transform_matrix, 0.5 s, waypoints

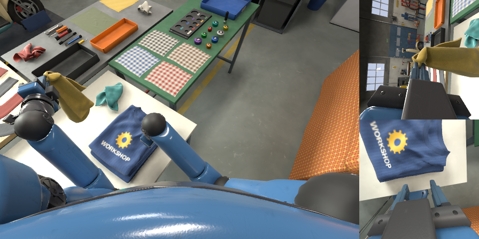R 358 119 997, 17 18 -97, 81 -58 4, 56. L 468 461 1243, 86 44 -25, -22 -12 -97, 4. Base. Head 0 62. Camera 95 0 1666, 47 0 -88, 0 -100 0
right matrix: 0.558 0.812 0.171 0.358 0.793 -0.583 0.177 0.119 0.243 0.036 -0.969 0.997; gripper: 0.056
left matrix: 0.452 -0.218 0.865 0.468 -0.892 -0.115 0.437 0.461 0.004 -0.969 -0.246 1.243; gripper: 0.004
base: 0.000 0.000 0.000
head: 0.000 1.078

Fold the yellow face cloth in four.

left matrix: 0.452 -0.216 0.866 0.468 -0.892 -0.113 0.437 0.461 0.004 -0.970 -0.244 1.243; gripper: 0.000
base: -0.027 0.012 0.116
